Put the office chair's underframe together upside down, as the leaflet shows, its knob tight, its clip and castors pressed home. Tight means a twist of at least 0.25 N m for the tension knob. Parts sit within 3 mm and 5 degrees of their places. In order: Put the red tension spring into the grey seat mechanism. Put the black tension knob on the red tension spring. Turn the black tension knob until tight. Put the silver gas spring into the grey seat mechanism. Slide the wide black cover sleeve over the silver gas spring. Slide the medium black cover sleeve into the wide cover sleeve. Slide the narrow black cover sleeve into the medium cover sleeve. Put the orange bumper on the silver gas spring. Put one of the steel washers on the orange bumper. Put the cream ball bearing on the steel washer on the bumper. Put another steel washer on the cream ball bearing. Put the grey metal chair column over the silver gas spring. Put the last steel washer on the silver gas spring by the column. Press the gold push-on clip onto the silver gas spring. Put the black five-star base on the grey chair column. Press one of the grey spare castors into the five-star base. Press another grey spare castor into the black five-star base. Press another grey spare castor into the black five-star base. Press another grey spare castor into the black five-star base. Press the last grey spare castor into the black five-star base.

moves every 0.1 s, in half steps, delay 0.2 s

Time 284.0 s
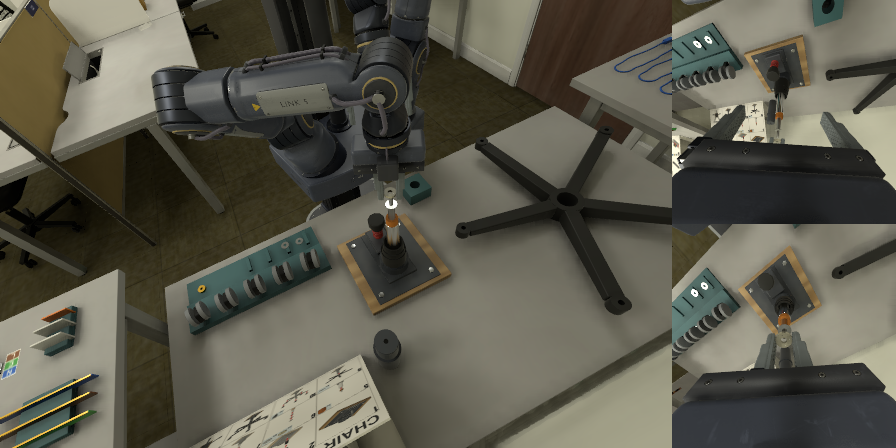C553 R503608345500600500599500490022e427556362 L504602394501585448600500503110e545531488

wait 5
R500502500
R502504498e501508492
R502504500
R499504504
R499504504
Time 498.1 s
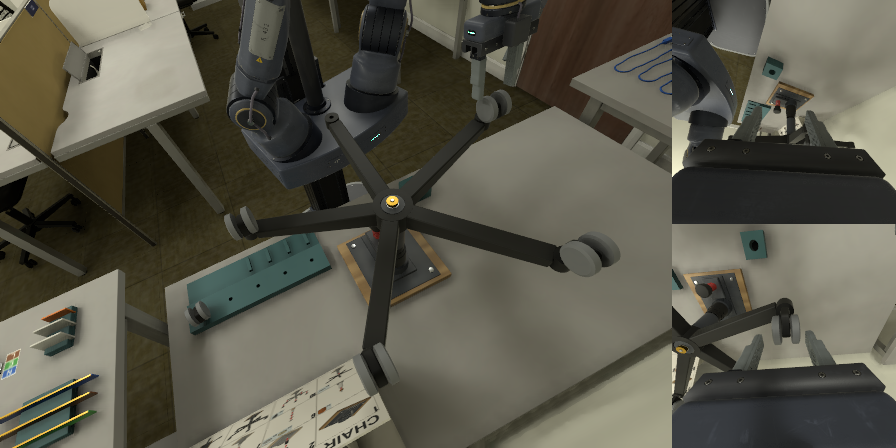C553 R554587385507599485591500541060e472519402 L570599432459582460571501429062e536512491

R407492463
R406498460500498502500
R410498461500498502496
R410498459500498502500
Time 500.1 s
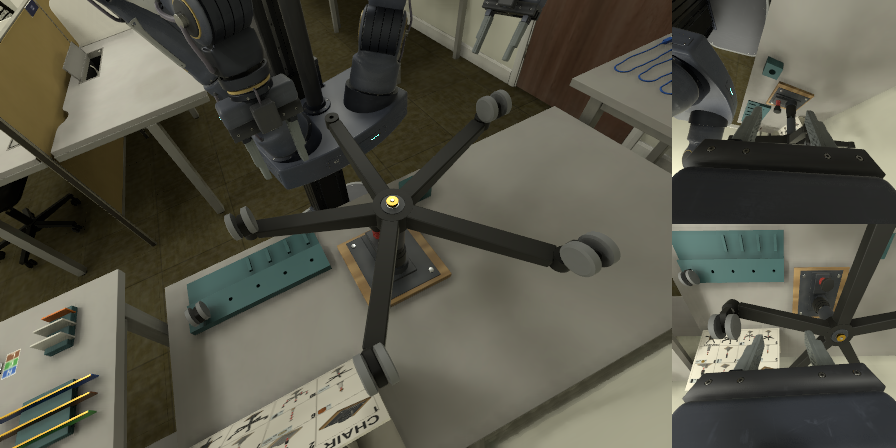C553 R456583344507599486588500547058e395515406 L569599432459582460571501429062e536512491

R405502462
R405502462502498502500
R409504465502498502500
R411512465502498502500
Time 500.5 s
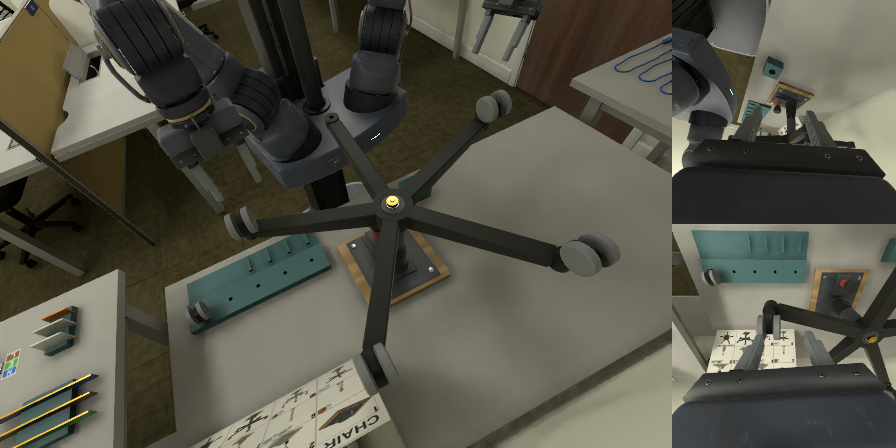C553 R436584336507599487587500549058e390517410 L569599432459582460571501429062e536511491

R415522466502498502500
R418536469504498503500
R424548472503498505500e529488477
R429558475505496505500
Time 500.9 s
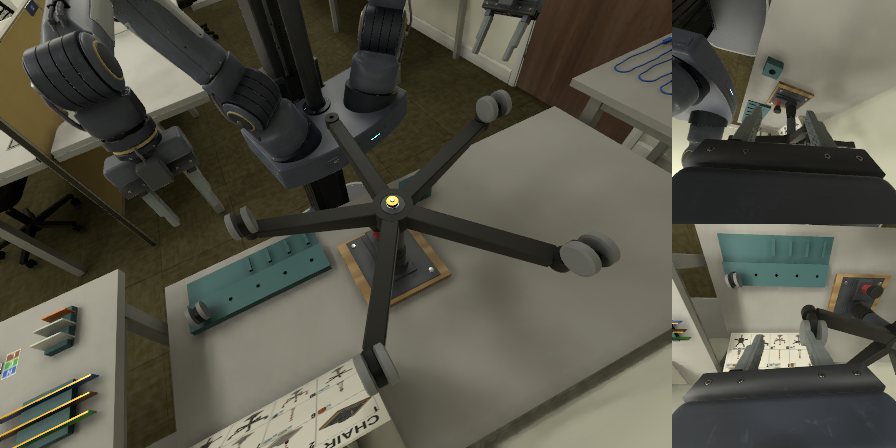C553 R417589329506599490586500550058e393516409 L569599432459582460571501429062e536511491

R435566480505496505500
R436566482505498505500
R434566482505496505500
R433570480505496505500
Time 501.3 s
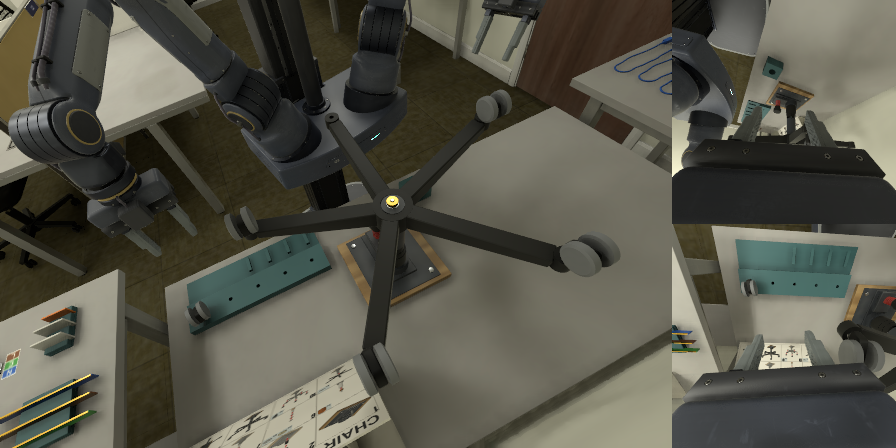C553 R402603324503600494585500552058e409511398 L569599432459582460571501429062e535511490

R435576480503496505500
R438580483504496503500
R447578488504498503500
R459576492502498502500
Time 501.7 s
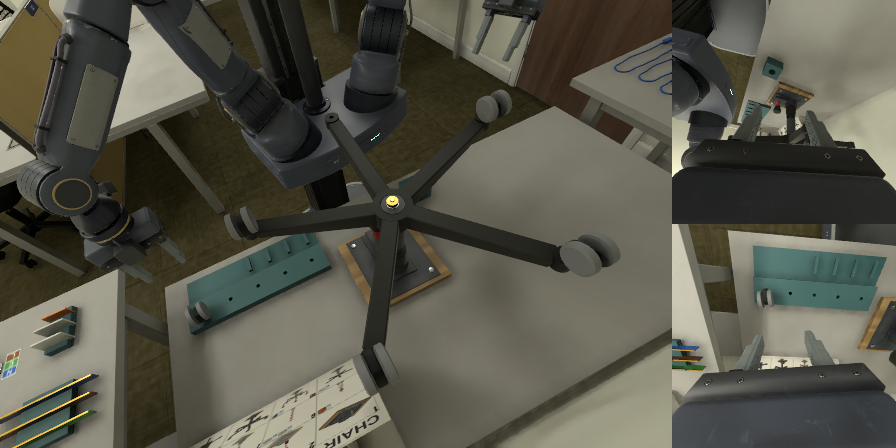C553 R389619320501600498584500555058e423517376 L569599432459582460571501429062e536511490

R470572495
R476572498
R480576498500500500500
R484574501
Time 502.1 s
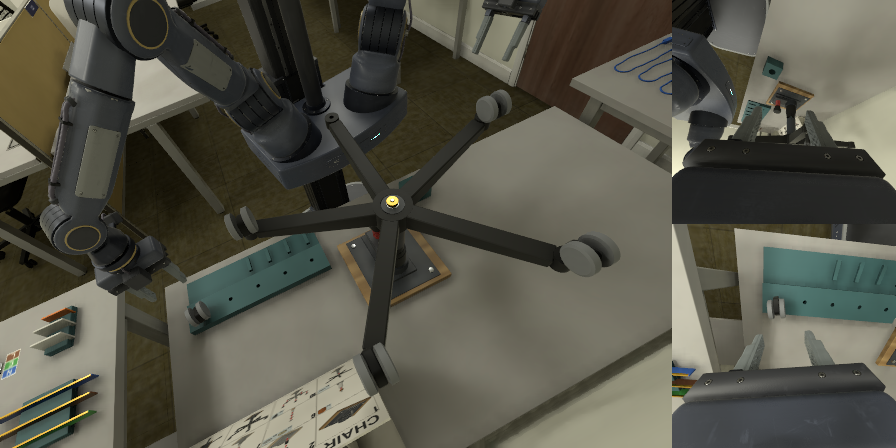C553 R381636318500600500583500555058e421527363 L569599432459582460571501429062e535511490

R485574503
R485572503
R486568501e488546463
R490550500
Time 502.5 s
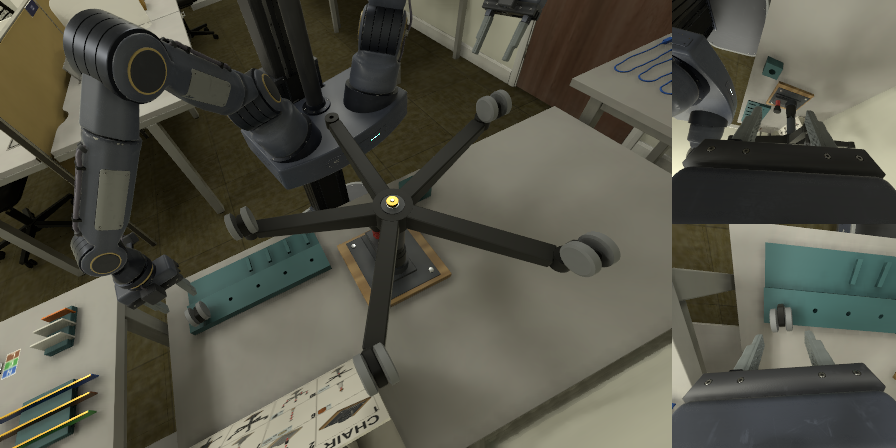C553 R377652318500600500583500555058e417536354 L569599432459582460571501429062e535511490

R494532501
R495514503
R497504504
hold
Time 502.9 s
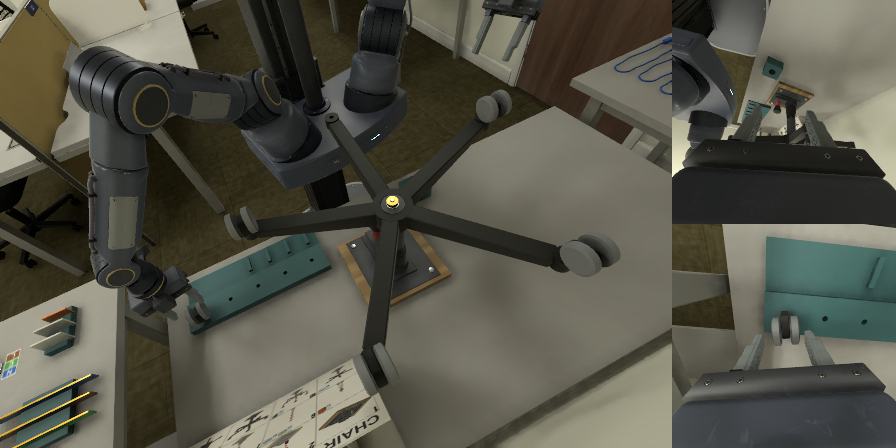C553 R376661318500600500583500555058e416542350 L569599432459582460571501429062e536512491

hold
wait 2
R504498503
hold
hold
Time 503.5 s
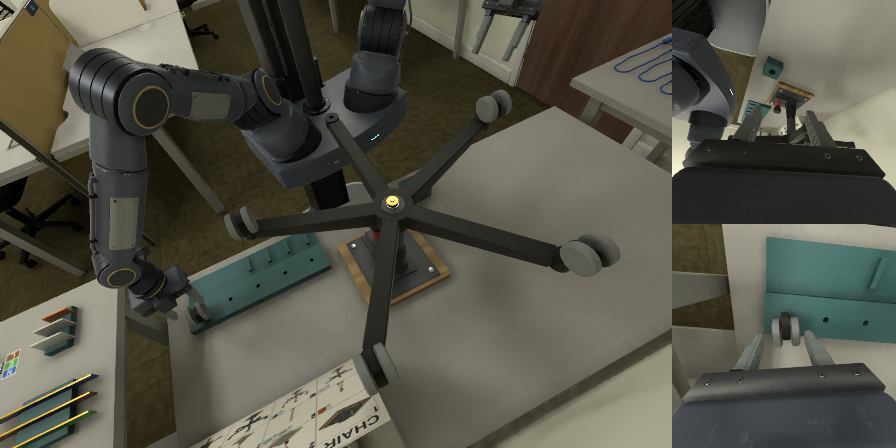C553 R376661319500600500583500555058e415542350 L569599432459582460571501429062e536512491

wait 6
R499506504
R499516504
R499526504
R499532504500500500503
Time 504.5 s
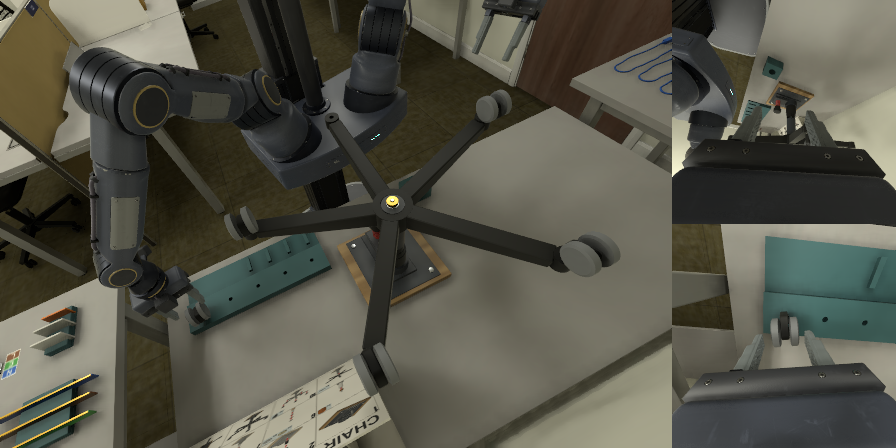C553 R376662319500600500583500555058e415543349 L569599432459582460571501429062e536512491

R499532504
R499528504
R499526504500500500495
R500522502
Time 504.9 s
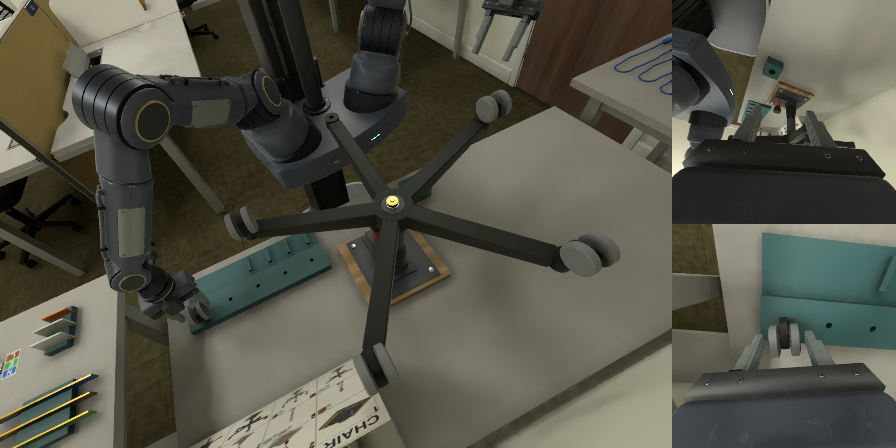C553 R376668319500600500583500555061e414546347 L569599432459582460571501429062e536512491

R500518502
R500512502500500500505
hold
R500500502
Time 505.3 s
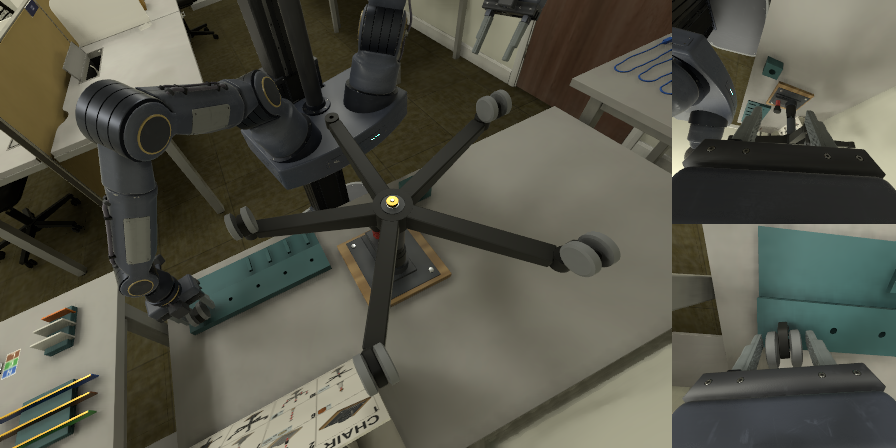C553 R376674319500600500583500555059e412551345 L569599432459582460571501429062e536512491

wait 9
R500498502500500500460
R500498502500500500460
R500498502498500500460
hold
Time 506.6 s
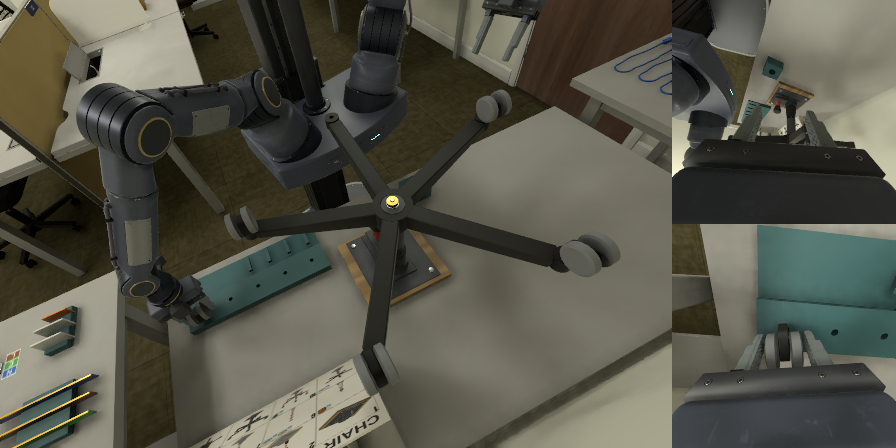C553 R376674320500600501583500555056e412551345 L569599432459582460571501429062e536512491

hold
R500498502500500500460
R500498502500500500490
R500498502500500500490
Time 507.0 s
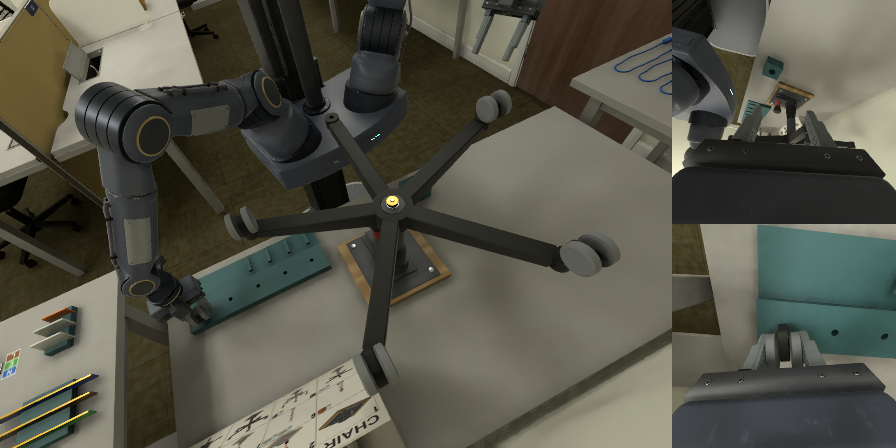C553 R376674320500600500583500555043e412550345 L569599432459582460571501429062e536512491

R500498502500500500490
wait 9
R500488502
R500474502
R500460500
R502452500
R506440501
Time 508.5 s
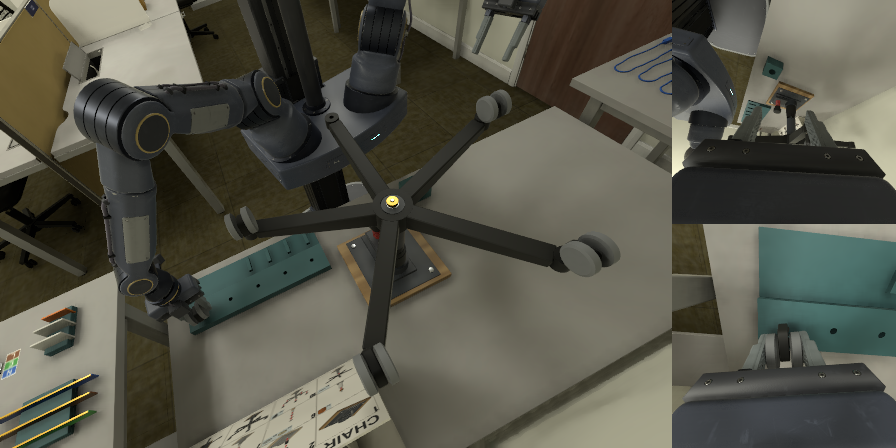C553 R376671319500600500583500555043e413547347 L569599432459582460571501429062e536512491

R512432502
R518420503e532448534
R523410506
R525408511
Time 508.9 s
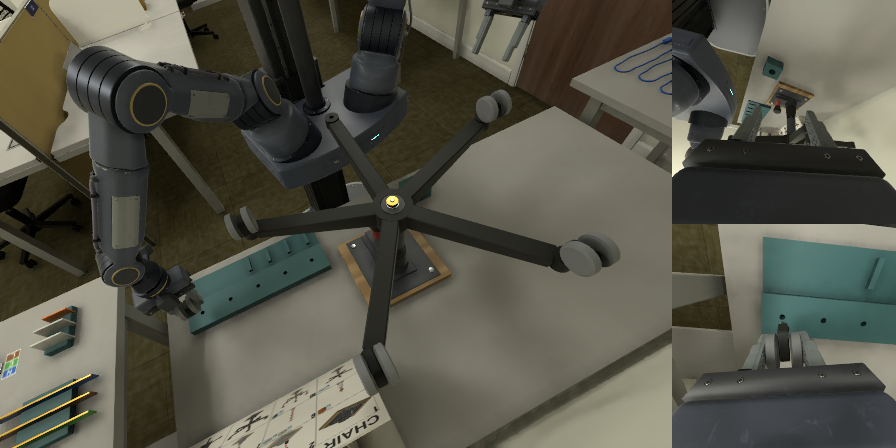C553 R378657319500600500583500555043e418537353 L569599432459582460571501429062e536512491

R523408516
R526406523
R529410532
R532412536500502500500e505446586
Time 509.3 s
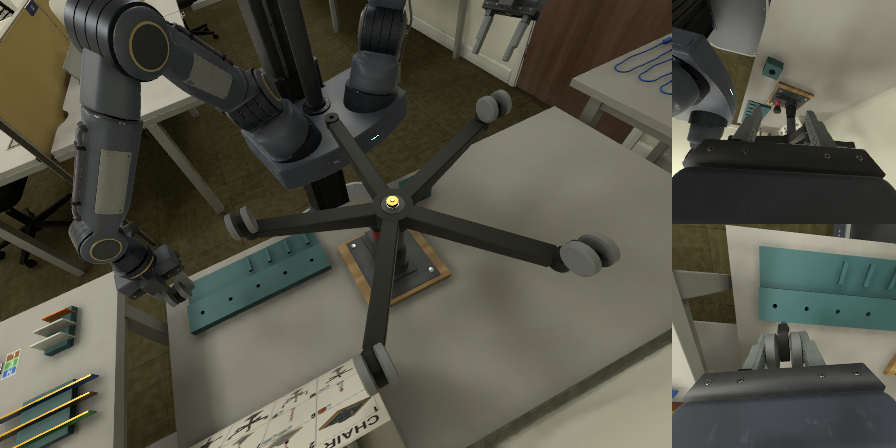C553 R383637322500600500583500555043e422524367 L569599432459582460571501429062e536512491

R533412541
R535414543502502500500e453456613
R535418543502502498500
R531424540502504498500e355506626
